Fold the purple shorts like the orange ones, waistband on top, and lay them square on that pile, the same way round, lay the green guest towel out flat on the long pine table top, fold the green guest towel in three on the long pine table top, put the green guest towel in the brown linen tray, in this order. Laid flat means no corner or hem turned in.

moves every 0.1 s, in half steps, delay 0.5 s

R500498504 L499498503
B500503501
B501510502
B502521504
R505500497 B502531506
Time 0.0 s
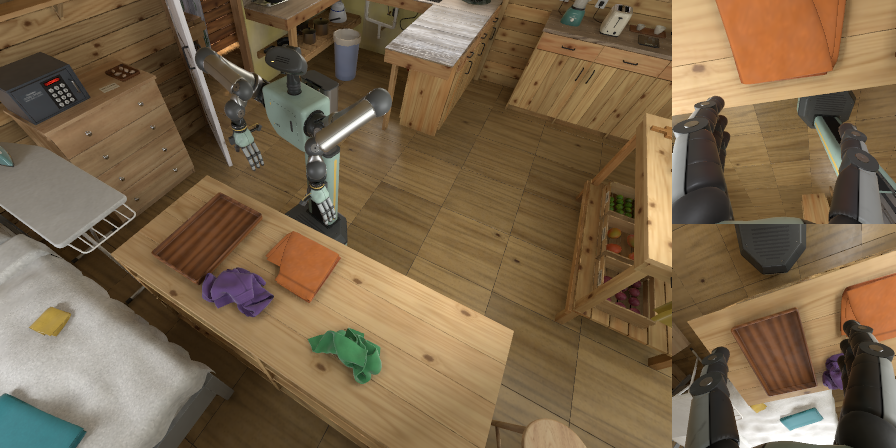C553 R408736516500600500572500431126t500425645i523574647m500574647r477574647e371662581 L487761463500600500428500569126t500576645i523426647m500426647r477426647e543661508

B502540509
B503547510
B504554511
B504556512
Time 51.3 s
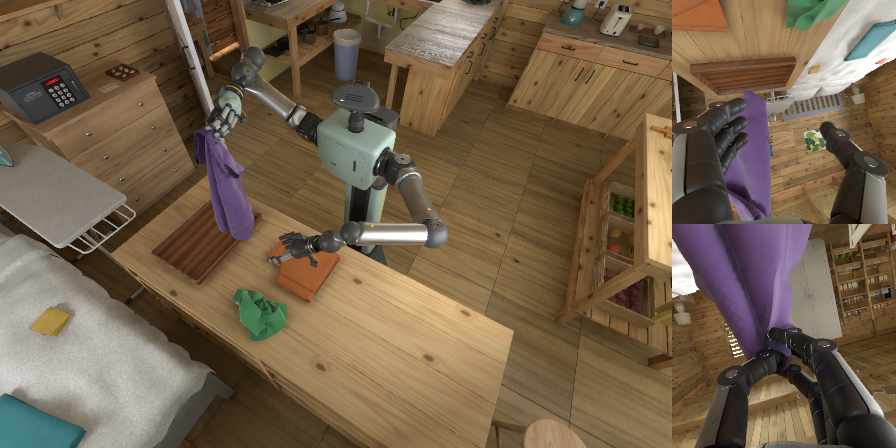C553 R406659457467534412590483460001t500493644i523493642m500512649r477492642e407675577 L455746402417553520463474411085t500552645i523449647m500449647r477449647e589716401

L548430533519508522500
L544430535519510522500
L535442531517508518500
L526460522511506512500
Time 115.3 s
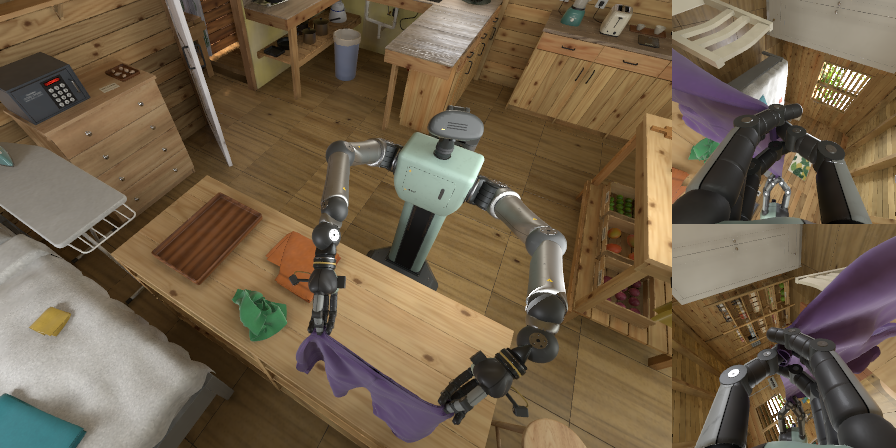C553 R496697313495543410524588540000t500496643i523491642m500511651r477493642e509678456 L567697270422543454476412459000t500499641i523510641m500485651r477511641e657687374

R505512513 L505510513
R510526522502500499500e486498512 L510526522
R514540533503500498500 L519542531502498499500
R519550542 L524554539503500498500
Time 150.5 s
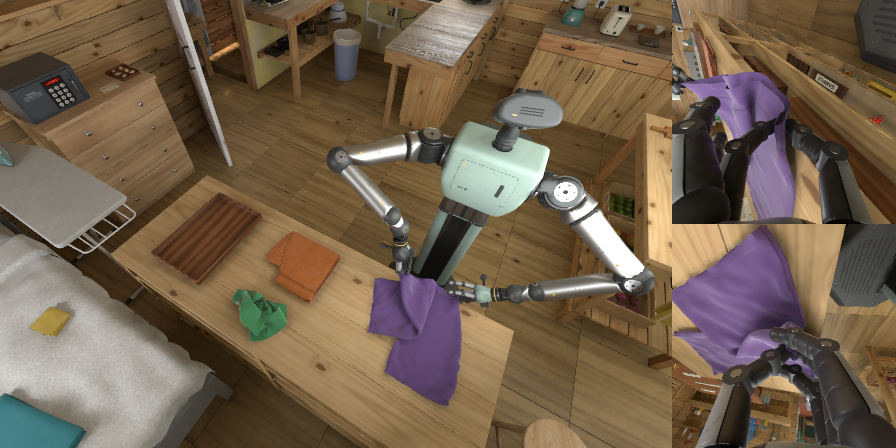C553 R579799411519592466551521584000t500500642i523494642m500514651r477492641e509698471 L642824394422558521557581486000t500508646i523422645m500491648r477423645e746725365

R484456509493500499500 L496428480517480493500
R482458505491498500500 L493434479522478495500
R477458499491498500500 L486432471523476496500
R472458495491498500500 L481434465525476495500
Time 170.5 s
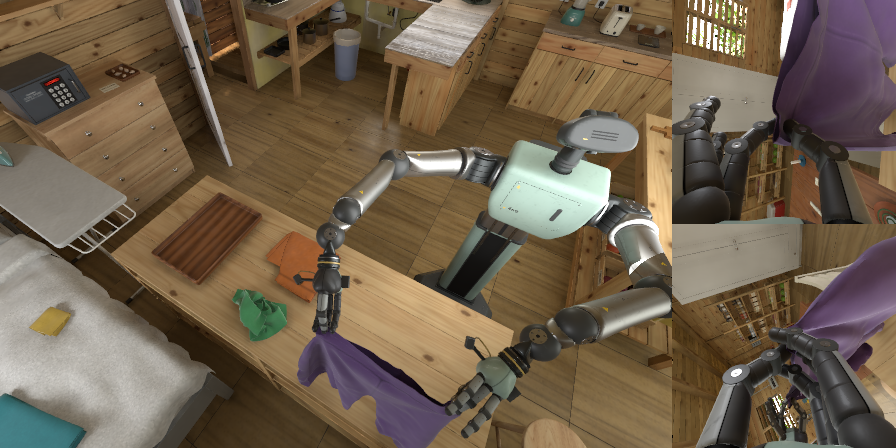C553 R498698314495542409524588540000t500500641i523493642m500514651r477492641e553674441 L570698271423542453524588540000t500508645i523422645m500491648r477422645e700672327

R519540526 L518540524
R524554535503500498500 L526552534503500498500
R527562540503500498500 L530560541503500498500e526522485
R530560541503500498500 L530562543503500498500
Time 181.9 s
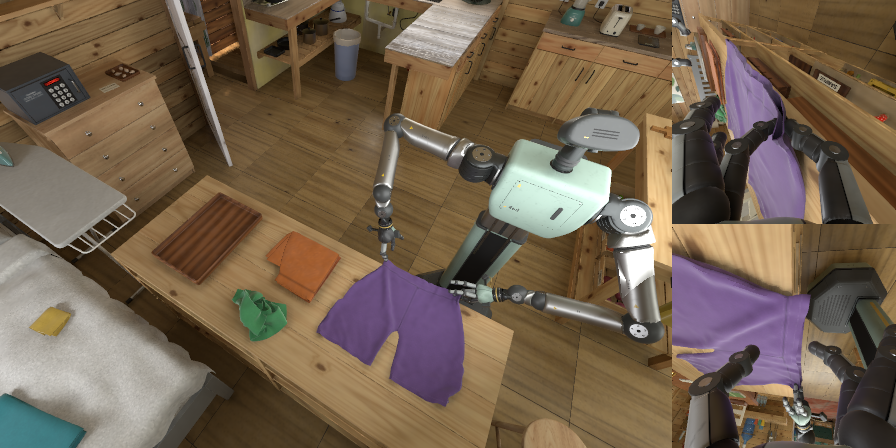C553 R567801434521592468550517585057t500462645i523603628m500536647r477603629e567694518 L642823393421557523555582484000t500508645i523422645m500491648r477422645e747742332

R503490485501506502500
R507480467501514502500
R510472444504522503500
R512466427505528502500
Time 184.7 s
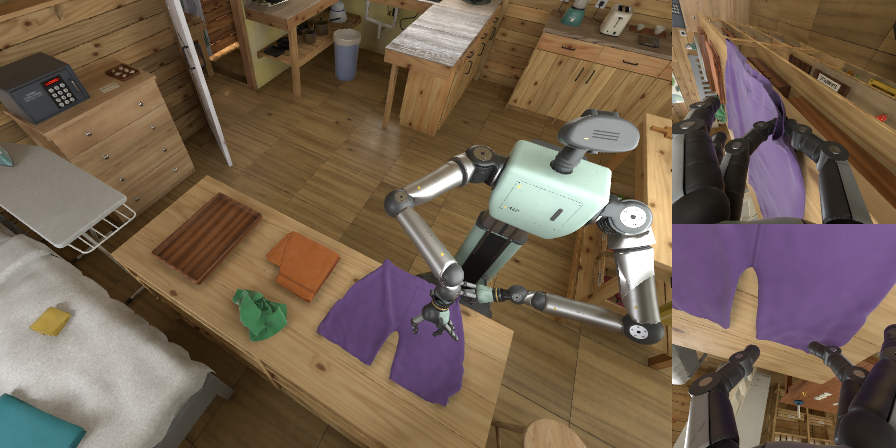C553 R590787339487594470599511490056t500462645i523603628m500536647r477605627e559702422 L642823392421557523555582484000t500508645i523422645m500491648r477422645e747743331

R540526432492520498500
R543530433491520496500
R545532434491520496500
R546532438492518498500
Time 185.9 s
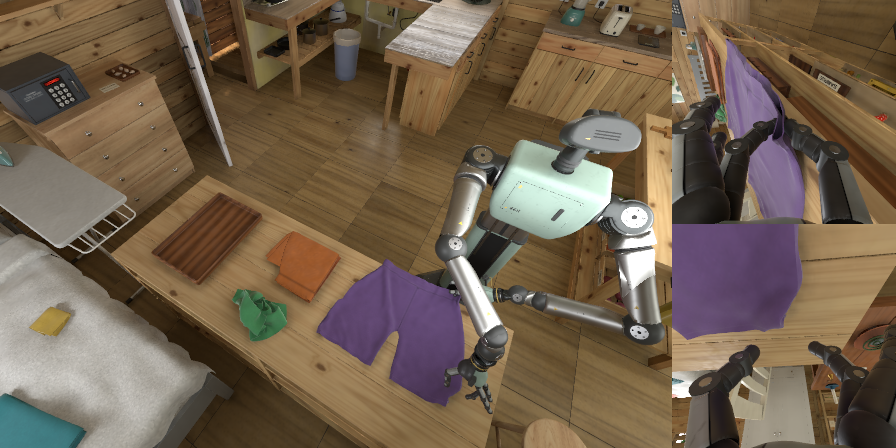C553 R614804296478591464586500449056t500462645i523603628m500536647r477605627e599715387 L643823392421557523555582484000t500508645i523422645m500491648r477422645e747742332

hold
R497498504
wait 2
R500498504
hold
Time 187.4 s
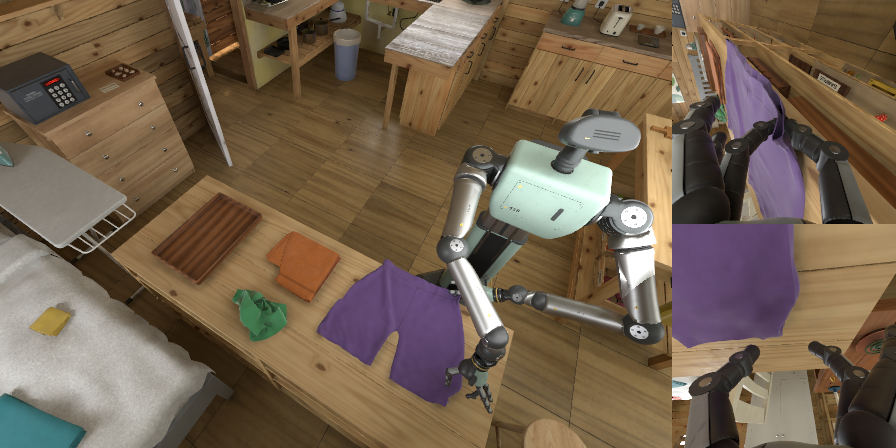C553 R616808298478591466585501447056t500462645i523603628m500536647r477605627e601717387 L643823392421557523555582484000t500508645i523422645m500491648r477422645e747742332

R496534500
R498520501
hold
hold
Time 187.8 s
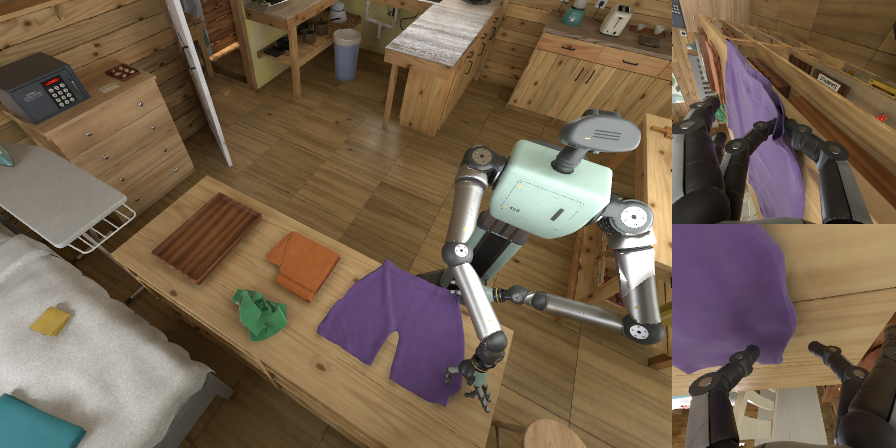C553 R619818300477593470581501442056t500462645i523603628m500536647r477605627e607723387 L643823392421557523555582484000t500508645i523422645m500491648r477422645e747742332

Rm500501500
hold
hold
Rm500502501
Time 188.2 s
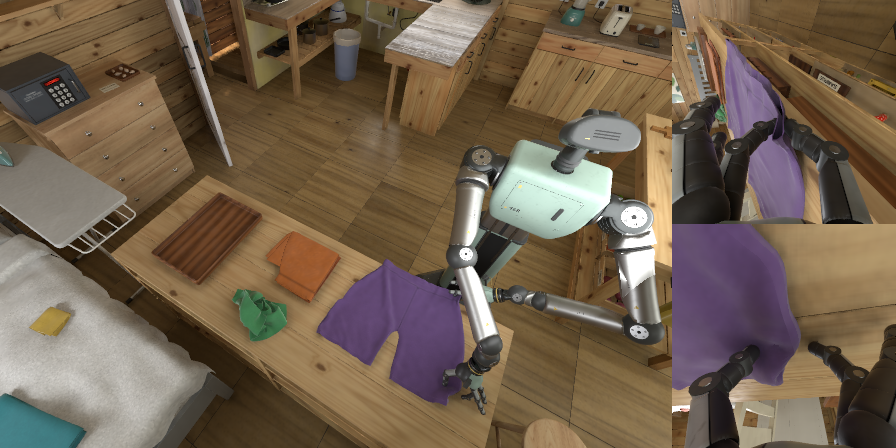C553 R619825300478593470581501442056t500462645i523603628m500536646r477605627e612727387 L643823392421557523555582484000t500508645i523422645m500491648r477422645e747742332

Rt500512500m500501500
Rt500512501
R499500503t500519497m500495500
Rt500519496m500493501
Rt500508499
Rt500511501
Rt500516495
Rt500517494
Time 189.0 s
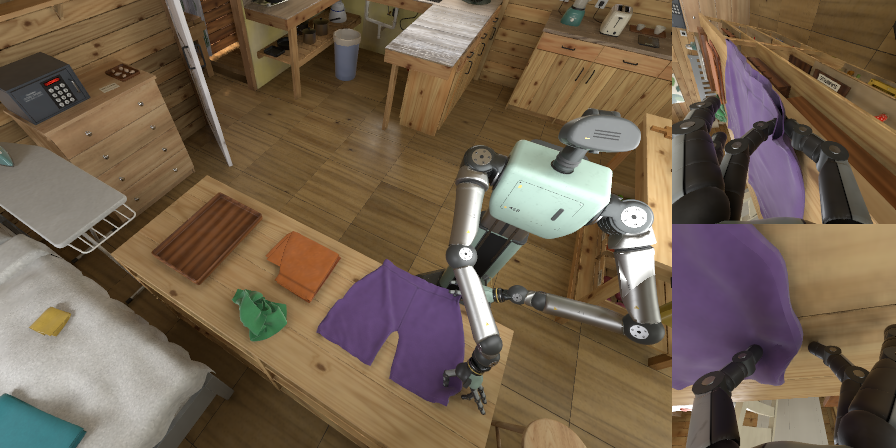C553 R619825300478593470581501442050t500468645i523603628m500536647r477605627e612727387 L643823392421557523555582484000t500508645i523422645m500491648r477422645e747742332

Rt500518492
Rt500516493
hold
hold
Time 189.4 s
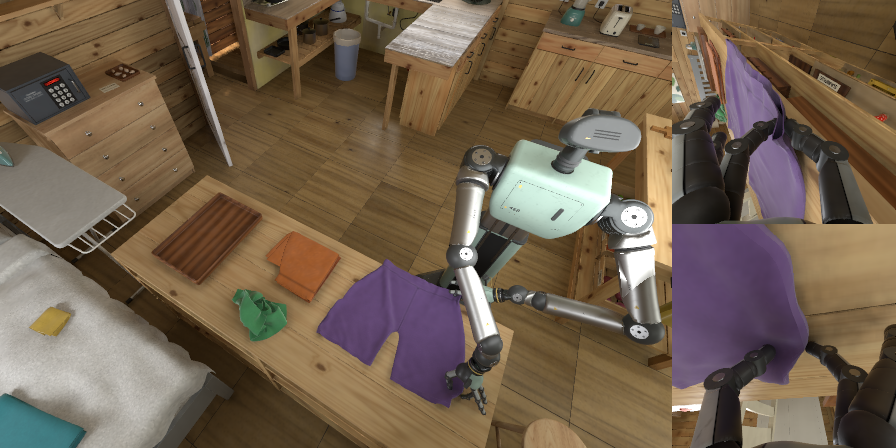C553 R619825300478593470581500442033t500481644i523603628m500532647r477605627e612727387 L643823392421557523555582484000t500508645i523422645m500491648r477422645e747742332

hold
hold
hold
hold
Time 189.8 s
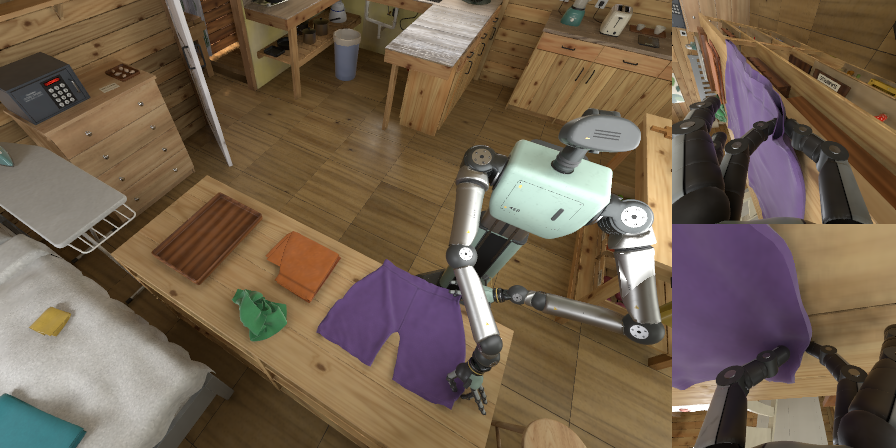C553 R619825300478593469581500442015t500499638i523603628m500532648r477605627e612727387 L643823392421557523555582484000t500508645i523422645m500491648r477422645e747742332

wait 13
R497498504
R497496504
R497496504500502500500
hold
R500496504500500500500
hold
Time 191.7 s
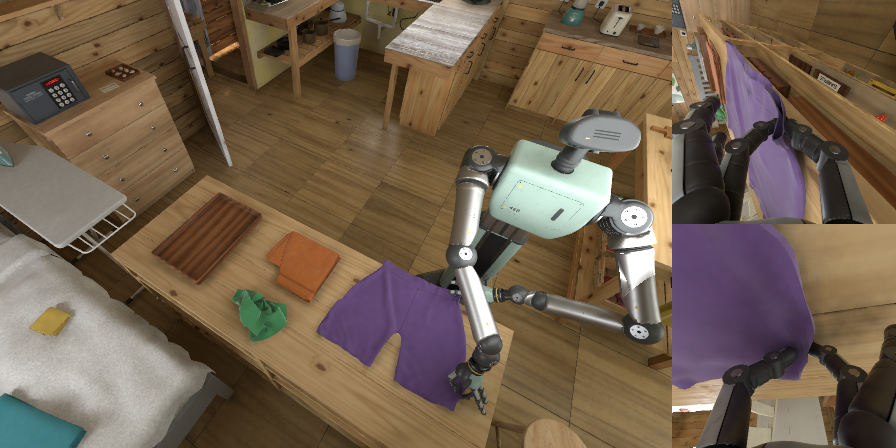C553 R619825300478593469581500442008t500506635i523603628m500532648r477605627e612727387 L643823392421557523555582484000t500508645i523422645m500491648r477422645e747742332

Rt500494504m500497499
Rm500493500
Rt500495504m500487497
Rm500487497
R499498503m500488496
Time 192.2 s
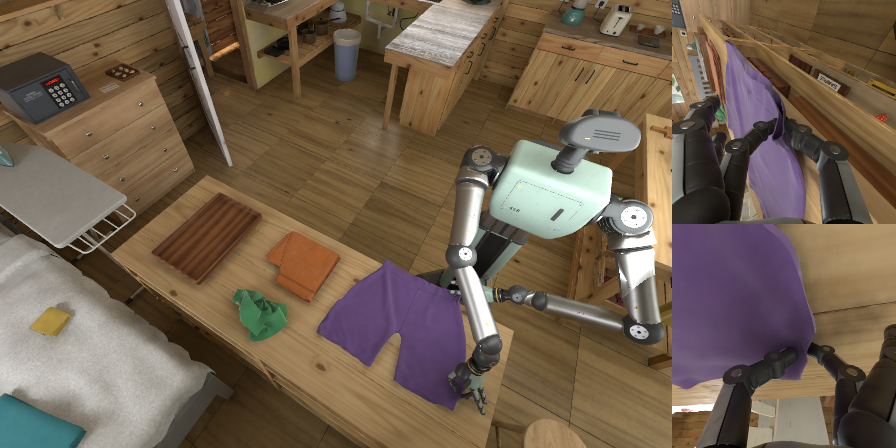C553 R619825300478593470581500441006t500506635i523603628m500530648r477605627e612727387 L643823392421557523555582484000t500508645i523422645m500491648r477422645e747742332

Rm500489496
Rm500489496
hold
Rm500489497
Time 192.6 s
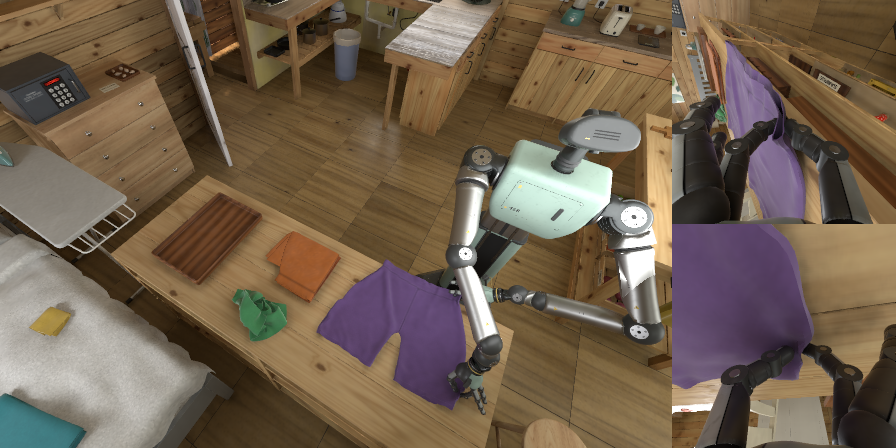C553 R619825300478593470581501441005t500502638i523603628m500524647r477605627e612727387 L643823392421557523555582484000t500508645i523422645m500491648r477422645e747742332

hold
Rm500489496
Rm500488496
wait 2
Rm500488495
hold
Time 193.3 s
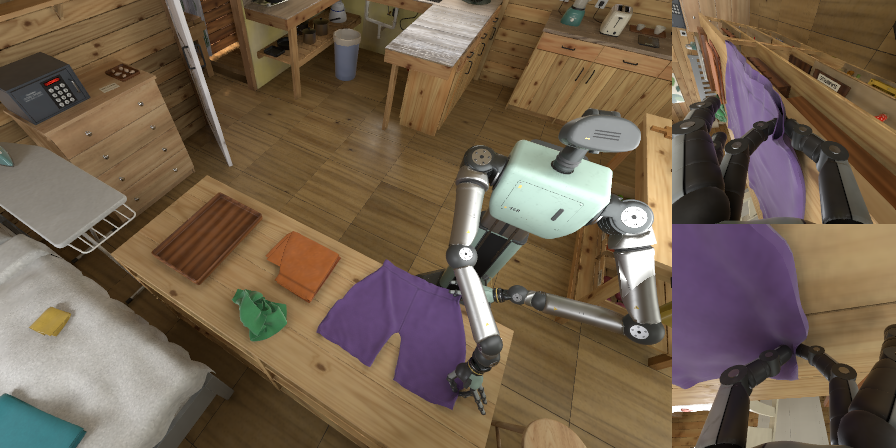C553 R619825300478593470581501441000t500499640i523603628m500517646r477605627e612727387 L643823392421557523555582484000t500508645i523422645m500491648r477422645e747742332

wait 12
R497488506 L499492503
R494478506e486484496 L497486504499500498500
R492466507498498501500 L496480505498502497500
R493456508 L496476505499502494500
R491450509499498503500 L493472504499502494500
R491452509499498503500 L494472506499502494500
R493454508498498501500 L495472507497502495500
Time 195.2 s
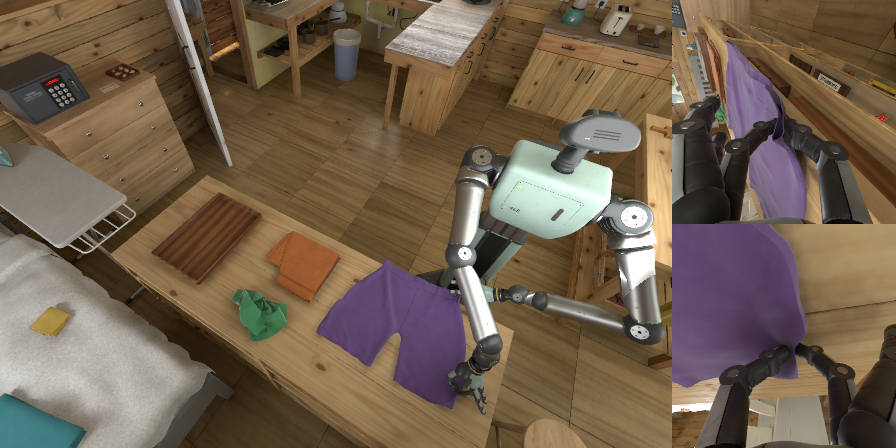C553 R618823300478593470581501441000t500499640i523603628m500516646r477605627e611727387 L643822392421557523555582484000t500508645i523422645m500491648r477422645e747742331

R495454507498498501500 L497472506497504495500
R495460507499498503500 L497476506497504495500
R494470506 L497484504
L498492505
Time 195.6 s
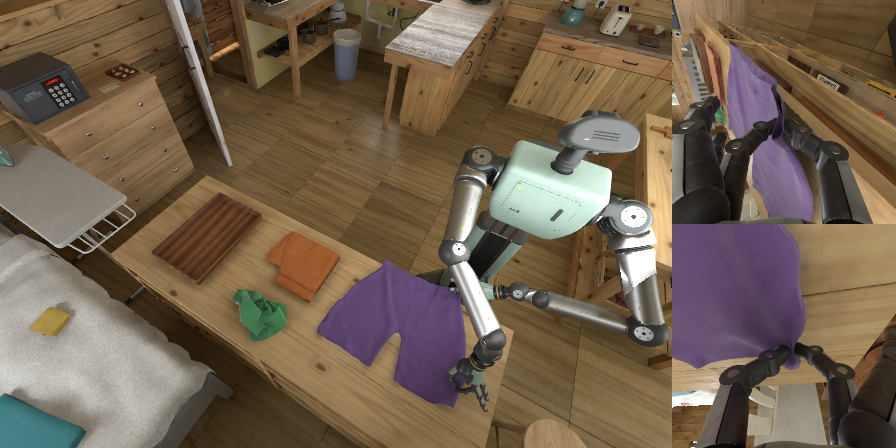C553 R617814301477592469582501443000t500499640i523603628m500516646r477605627e604722387 L642817393424561523558580483000t500508645i523422645m500491648r477422645e747740329

L499498503
R502498503
hold
hold
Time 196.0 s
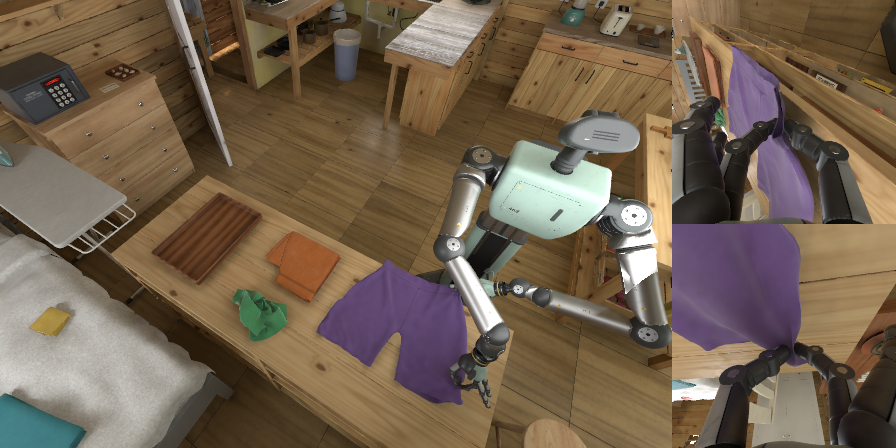C553 R615806302476591467583502444000t500499640i523603628m500516646r477605627e599717388 L641812394426564523561577480000t500508645i523422645m500491648r477422645e745736327

hold
hold
L497500504
hold
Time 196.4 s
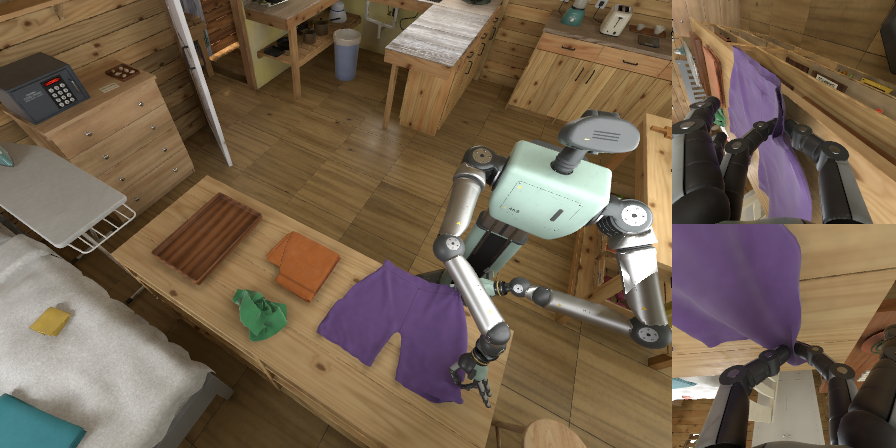C553 R615805302476592468583502444000t500499640i523603628m500516646r477605627e598716388 L641812394427564523561577480000t500508645i523422645m500491648r477422645e744736327

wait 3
R494486506 L498490505499500498500
R490472510498498501500 L495482507497502495500
R482454512 L489474509496504493500
R475444516497498499500 L483468511497504490500
R471440518497498499500 L480466513496504489500
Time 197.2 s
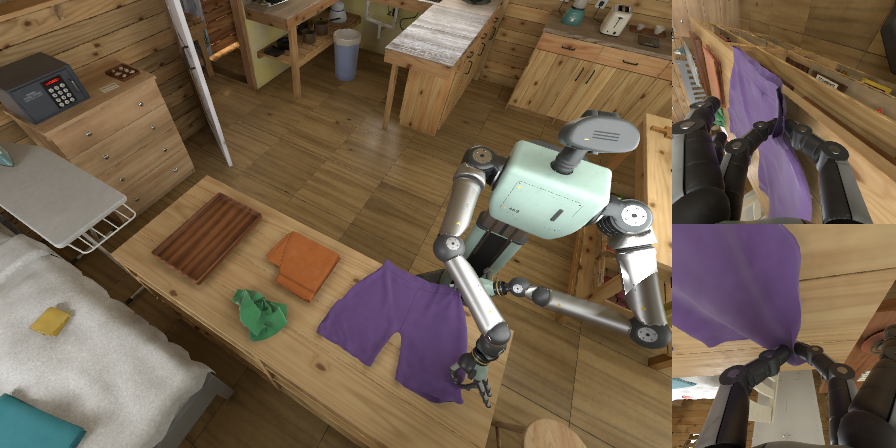C553 R615805302476592468583502444000t500499640i523603628m500516646r477605627e598716388 L640812394427564523561577480000t500508645i523422645m500491648r477422645e744736327

R470442521498496501500 L480468513494504490500e441464485
R470442521 L481468515494504490500
R467444523497498499500e462466521 L480468513496504489500
R464446522497498499500e460452522 L480470513496504489500
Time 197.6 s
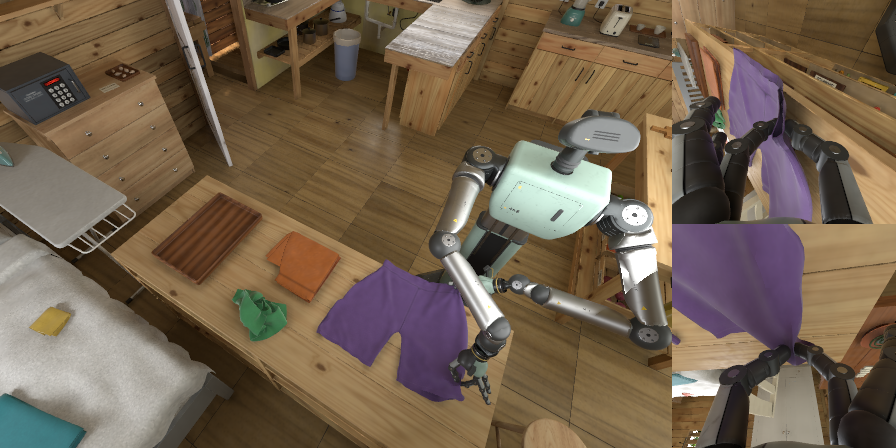C553 R613798304476591466583502445000t500499640i523603628m500516646r477605627e594714389 L639808395429567523563574478000t500508645i523422645m500491648r477422645e741734325

R461448524498496501500e462450523 L478474514494506490500
R459454525e463450525 L476476518493506488500
R455456527497498499500 L473474517495506487500
R455458530 L471474518494506485500
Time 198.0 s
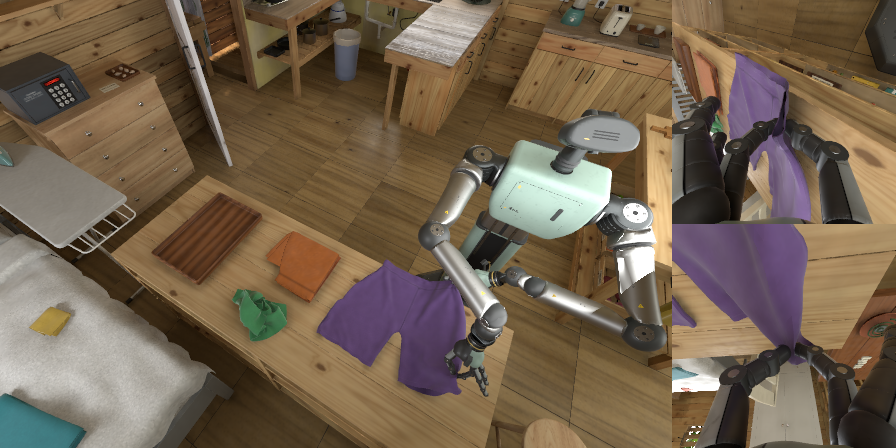C553 R606786308477590464585501447000t500499640i523603628m500516646r477605627e585708393 L635801397435573523568568474000t500508645i523422645m500491648r477422645e730727322

R454462532497500499500e461478537 L471478518492506486500
R455460530497500499500 L469478519493506488500
R453464531497500499500 L472480520495506487500
R455468530497500499500 L472482520495506487500
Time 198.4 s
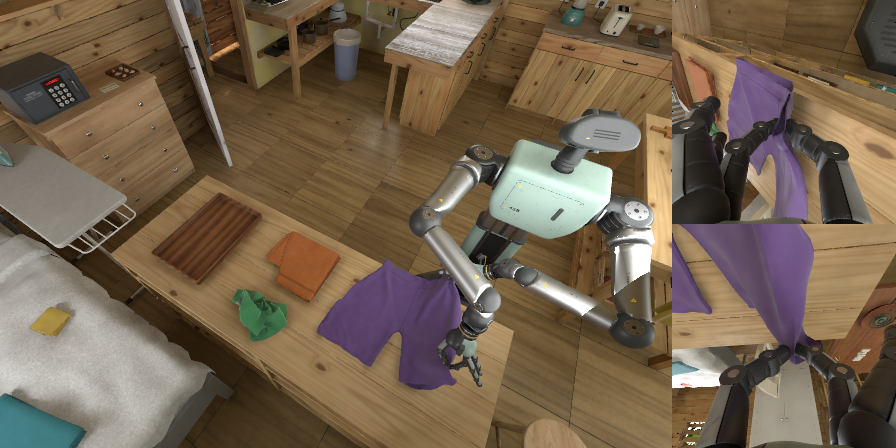C553 R597775313477590462586500449000t500499640i523603628m500516646r477605627e576697399 L630795400443579522572561468000t500508645i523422645m500491648r477422645e715719322

R451472532497500499500 L469482519493506488500e435464531
R451478532496498497500e468490550 L469486522493506488500
R449482533 L470488524495506487500
R448486534496500497500 L469492522495506487500
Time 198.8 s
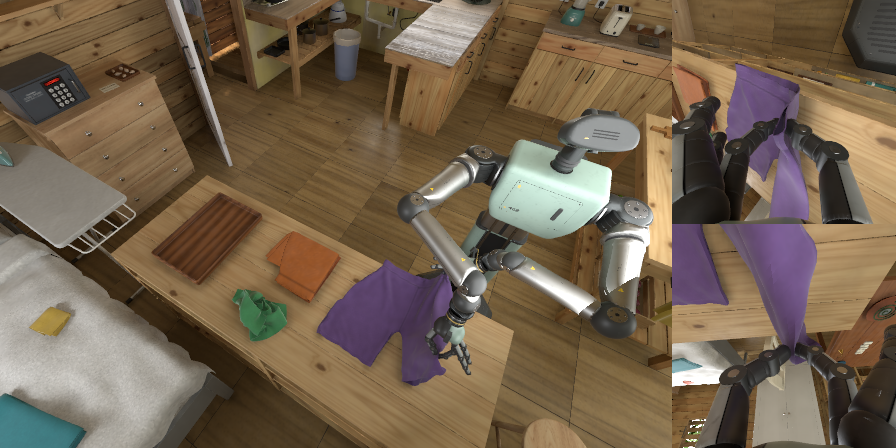C553 R587767319478589460586498449000t500499640i523603628m500516646r477605627e567692409 L623791404451585521576553462000t500508645i523422645m500491648r477422645e698711326

R446490535496500497500 L468494520496504489500
R445492537496500497500 L468494520497504490500
R450492534495498498500 L470494521497504490500
R458494528 L477496517496502493500
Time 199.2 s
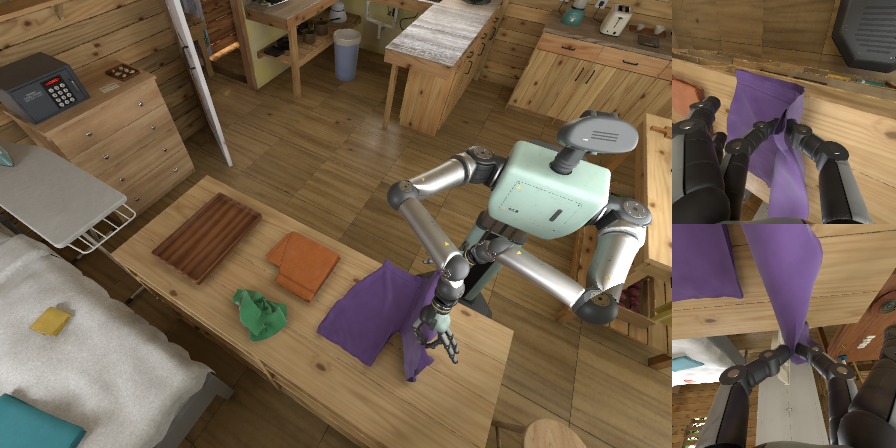C553 R576762326480588458586496450000t500499640i523603628m500516646r477605627e560690420 L616788408461590519579543457000t500508645i523422645m500491648r477422645e684704333

R470496521497500499500 L483496511497502495500
R487496510
R499498503
L504498500
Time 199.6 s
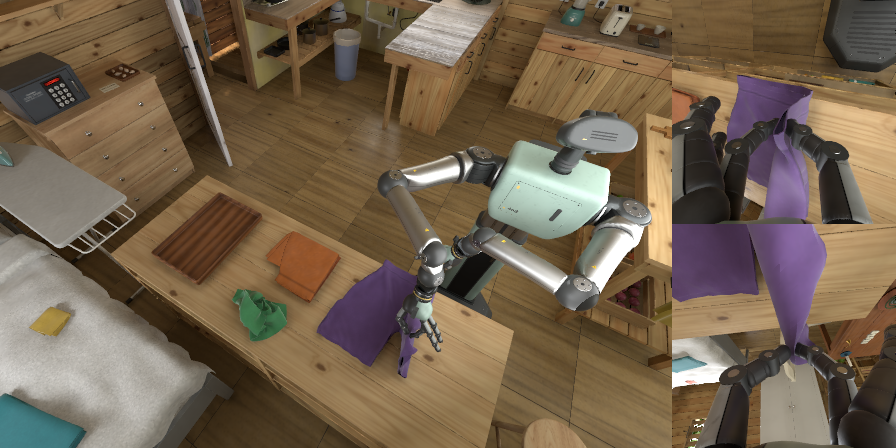C553 R564760333481587455586493450000t500499640i523603628m500516646r477605627e553690433 L609788412470594517581535453000t500508645i523422645m500491648r477422645e674701342

hold
hold
hold
R504496500 L503498501
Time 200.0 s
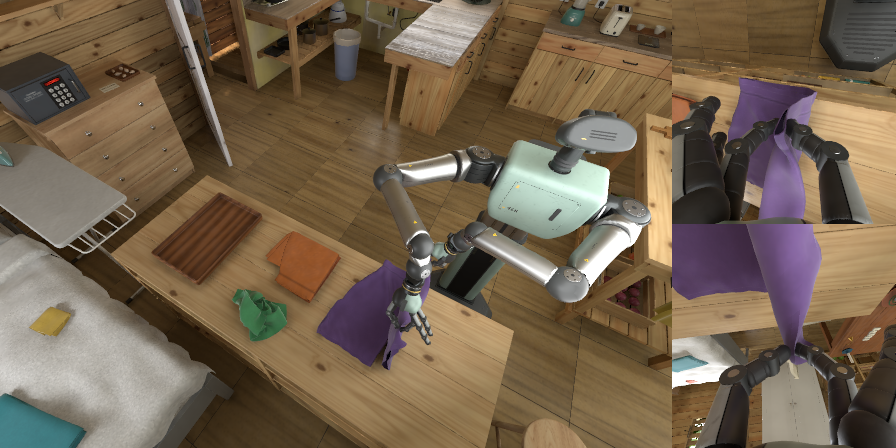C553 R558760337482587453587491451000t500499640i523603628m500516646r477605627e551691441 L606787415473595516582531451000t500508645i523422645m500491648r477422645e669700347

R506496499 L504498500
hold
L504498500
hold
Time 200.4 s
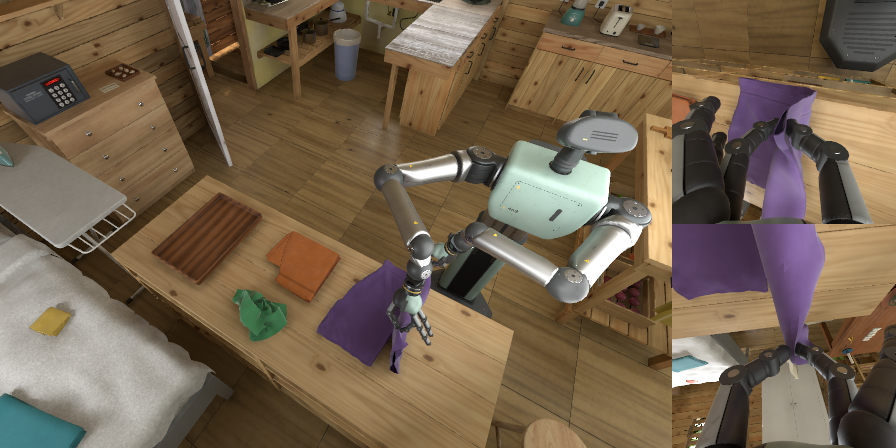C553 R558760337482587454587492451000t500499640i523603628m500516646r477605627e551691441 L606787414473595516582531451000t500508645i523422645m500491648r477422645e669700347

hold
hold
R504498500 L504498500
R506498499 L506498499 B500499500
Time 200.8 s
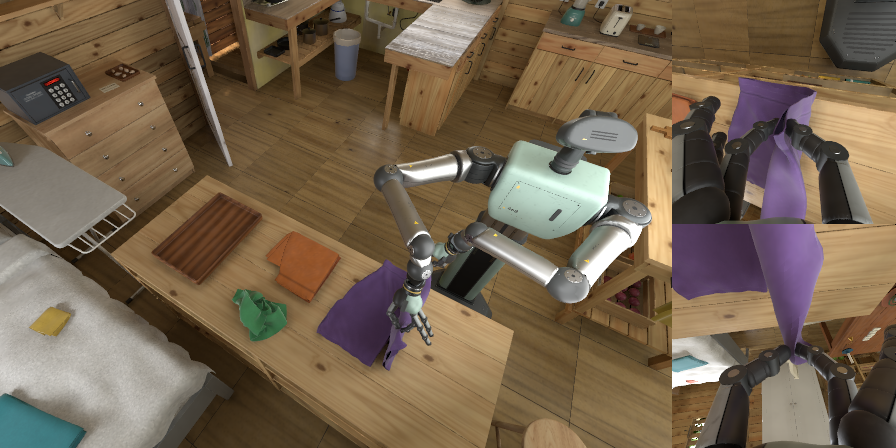C553 R558760337482587454587492451000t500499640i523603628m500516646r477605627e551691440 L606787414473595516582531451000t500508645i523422645m500491648r477422645e669700347

R509498500 L508498498 B500498500
R509496500 L508498498 B500497500
R508496498 L508498498 B500496500
R508498498 L510498497 B500496500
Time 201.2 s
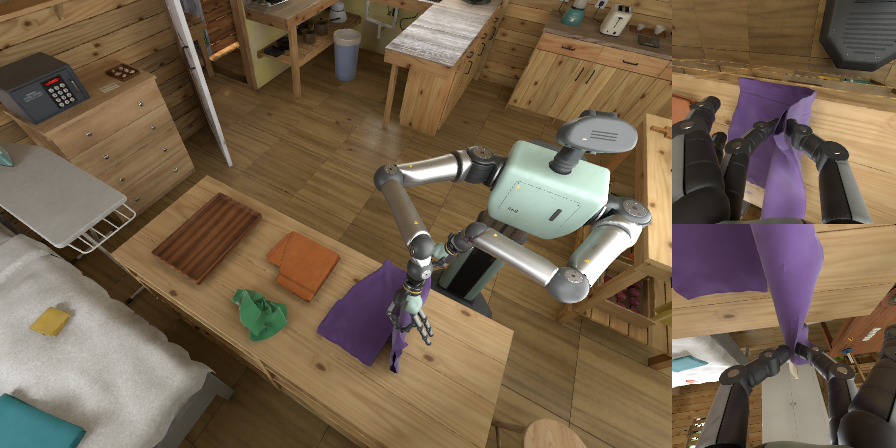C553 R558760337482587454587492451000t500499640i523603628m500516646r477605627e551691440 L606787414473595516582531451000t500508645i523422645m500491648r477422645e669700347

R511498496 L511498496 B500495500
R515498494 L513498495 B500494500
R515496494 L515498494e509492491 B500493500
R516498496 L515498494 B500493500
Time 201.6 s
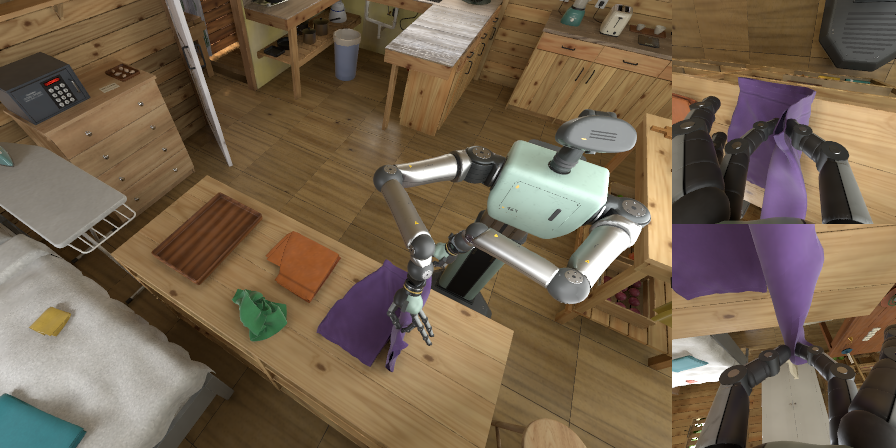C553 R559760337482587454587492451000t500499640i523603628m500516646r477605627e550691440 L606787414473595516582532451000t500508645i523422645m500491648r477422645e669700346

R518498495 L517498493 B500492500
R518498492 L519500494 B500491500
R519496489 L518498492 B500491500
R520496491 L520498491 B500490500
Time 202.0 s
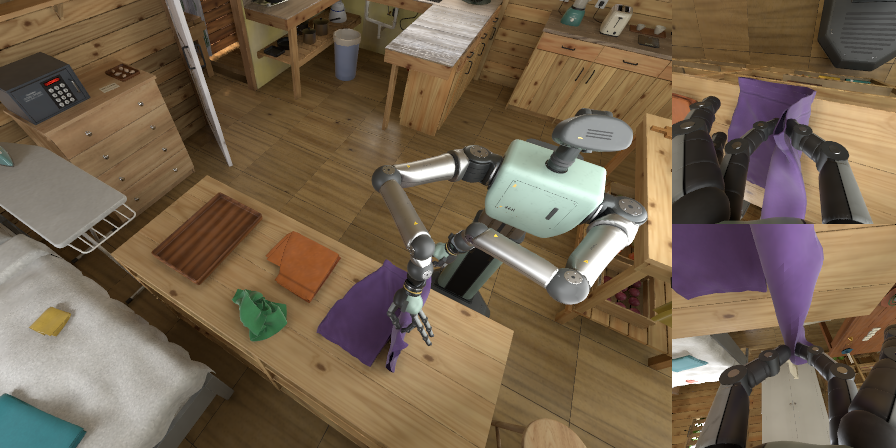C553 R558760336482587454587492451000t500499640i523603628m500516646r477605627e549691440 L606787414473595516581532451000t500508645i523422645m500491648r477422645e668700346

R522498490 L522498490 B500489500
R522496490 L522498490 B500489501
R522498490 L524498489 B500488500
R525496488 L525498488 B500487500
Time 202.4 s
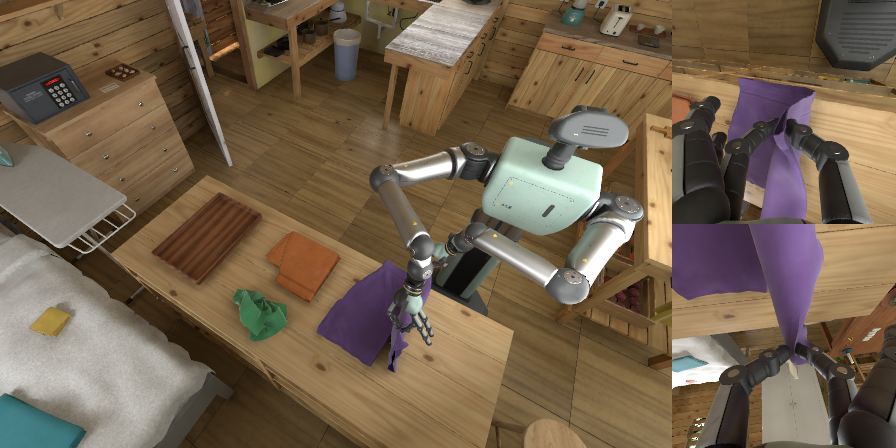C553 R558760336482587454587492451000t500499640i523603628m500516646r477605627e547690439 L606787414473595516582532451000t500508645i523422645m500491648r477422645e667699346

R527496487 L525498488 B500487500
R525498488 L525500488 B500487500
R528498489 L529500486 B500486500
R530498488 L529498486 B500485500
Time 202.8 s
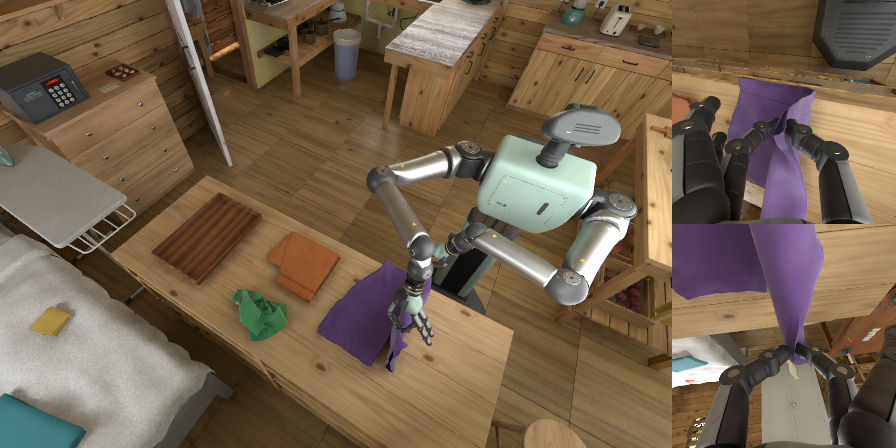C553 R558760336482587454587492451000t500499640i523603628m500516646r477605627e544690438 L606787414473595516582532452000t500508645i523422645m500491648r477422645e667699345

R529496486 L529498486 B500485500
R528496484 L529498486 B500485500
R529498486 L529498486 B500484500
R532498484 L531498485e526492481 B500484500
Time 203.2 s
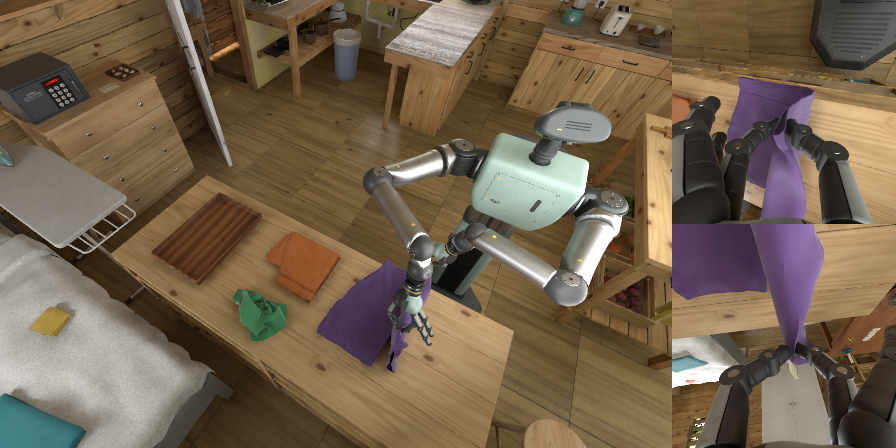C553 R558760337482587454587492451000t500499640i523603628m500516646r477605627e541690436 L606787414473595516582532452000t500508645i523422645m500491648r477422645e666699344

R531498485e517496472 L531498485 B500484501
R532496484 L532498484 B500483500
R532496484 L532498484 B500483500
R532498487 L532500484 B500483500
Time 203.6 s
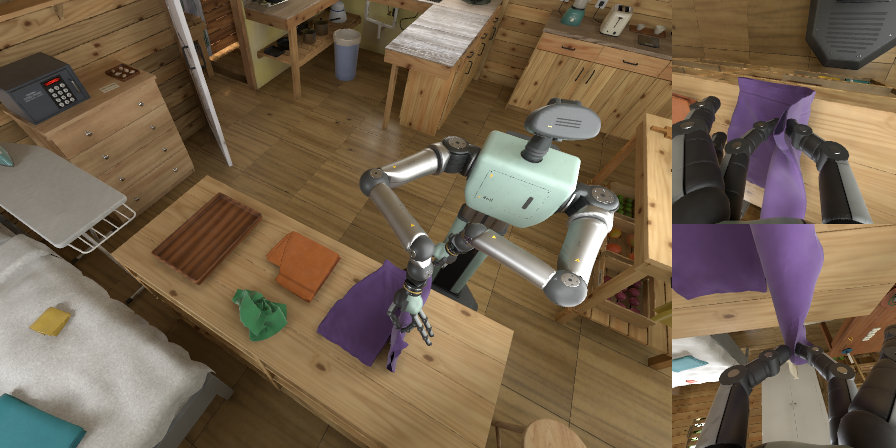C553 R558760336482587454587492451000t500499640i523603628m500516646r477605627e538690435 L606787414473595516582532451000t500508645i523422645m500491648r477422645e665699344

R532498484 L532500484 B500483500
R532498484 L532498484 B500483500
R532498484 L531498483 B500483500
R532496484 L532498484 B500483500
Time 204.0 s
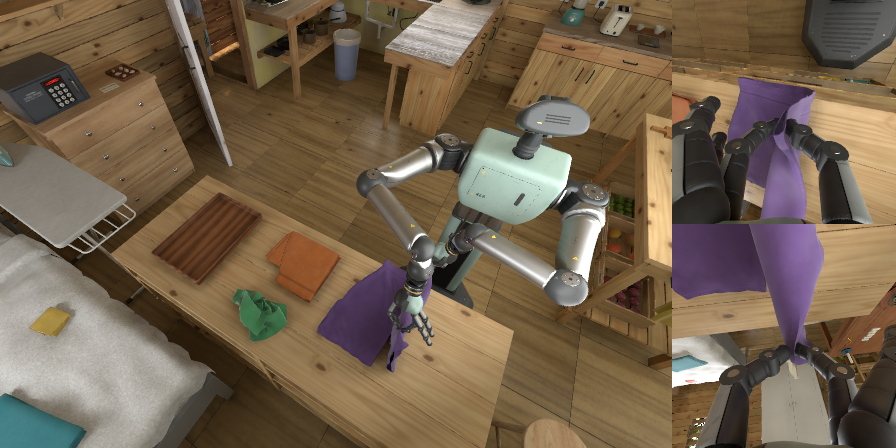C553 R559760336482587454587492451000t500499640i523603628m500516646r477605627e535690433 L606787414473595516582532452000t500508645i523422645m500491648r477422645e665698344

R532496484 L532498484 B501482500
R532498484 L532498484 B501482500
R531498485 L530500484 B500483500
R531498485e525494475 L531500485 B500483500
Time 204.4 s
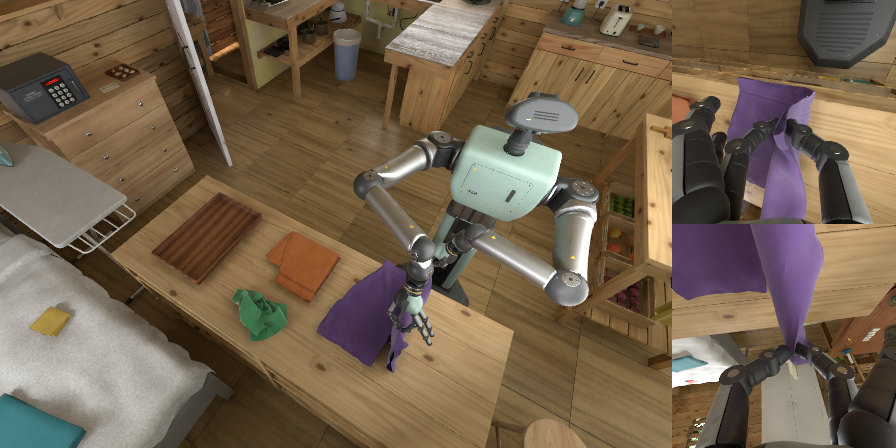C553 R559760337482587454587492451000t500499640i523603628m500516646r477605627e533690431 L607787414473595516582532452000t500508645i523422645m500491648r477422645e665698344

R532496484 L533498486e536494491 B500483501
R531496485 L531498485499502498500 B500483501
R531498485 L529498486 B500483500
R530500488 L531500485 B500483500
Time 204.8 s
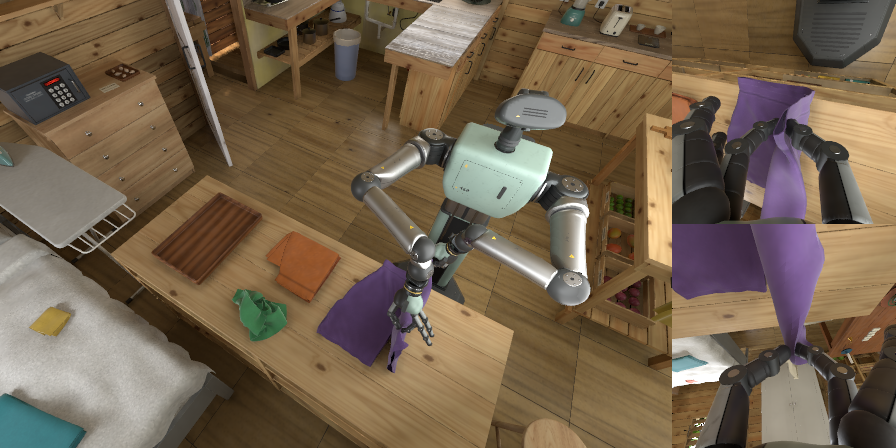C553 R559760336482587454587492451000t500499640i523603628m500516646r477605627e530690429 L607787414473595516582532452000t500508646i523422645m500491648r477422645e666698345

R527498487 L528498484 B500484500
R529498486 L528498484 B500484500
R529498486 L529498486 B500484500
R527496487 L530498488 B500484500
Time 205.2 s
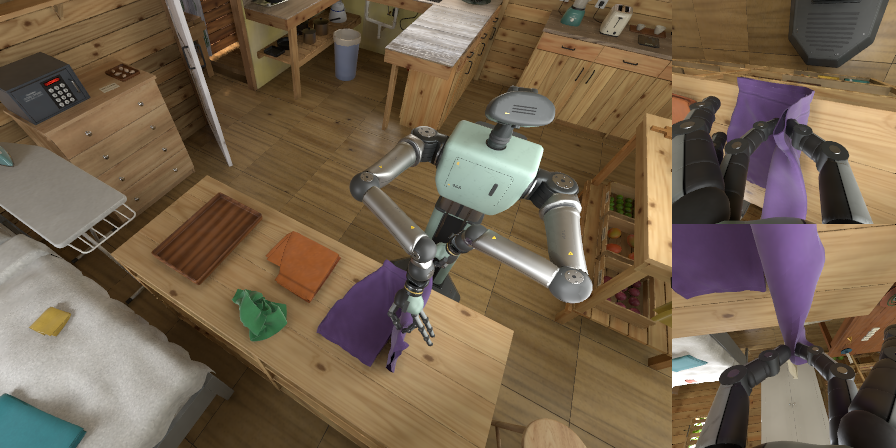C553 R559760336482587454587492451000t500499640i523603628m500516646r477605627e529688428 L607787414473595516581531451000t500508646i523422645m500491648r477422645e668697346

R528496489 L527500487 B500485500
R525498488 L524500489 B500486500
R525498488 L525498488 B500486500
R524498489 L525498488 B500486500
